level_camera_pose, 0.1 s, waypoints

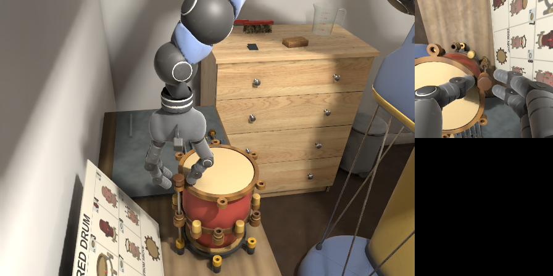R -48 508 564, 0 100 0, -100 0 -2, 32, tips 0 -28 177, 15 26 178, -15 27 178. Base. Camera 782, 2 58 81, 100 -3 0
R488627391500600500400500498032t500500500i500500500m500500500 B500500500

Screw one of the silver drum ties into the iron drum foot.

R488627391500600500400500499019t500505500i500495500m500494500 B500500499
